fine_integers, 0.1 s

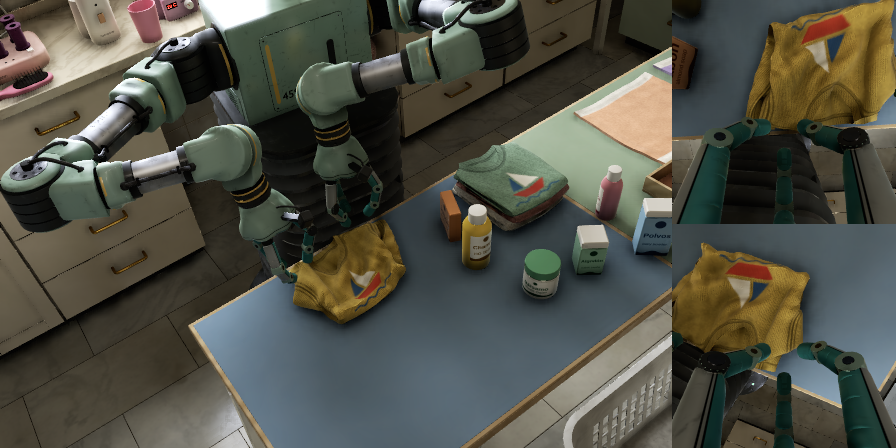R 400 -190 892, 21 16 -96, 5 -99 -16, 36, tips 0 -26 146, 23 13 146, -22 13 146. L 337 -43 889, 21 1 -98, 56 -82 11, 36, tips 0 26 147, 22 -13 146, -23 -13 147. Base. Camera 1143 -354 1704, -68 23 -70, 43 89 -12
40007,-19010,89213,-29617,-435,-3188,3590,0,-2597,14639,2253,1267,14644,-2248,1314,14623,33694,-4350,88879,29339,9212,3154,3564,0,2593,14652,2226,-1268,14637,-2262,-1265,14687,0,0,0

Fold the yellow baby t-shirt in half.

40183,-18859,88192,-29047,-2828,-3756,3663,0,-2606,14638,2268,1266,14639,-2314,1361,14629,33750,-4579,87688,29452,8117,3763,3591,0,2671,14623,2241,-1266,14632,-2332,-1331,14691,-1,-1,0
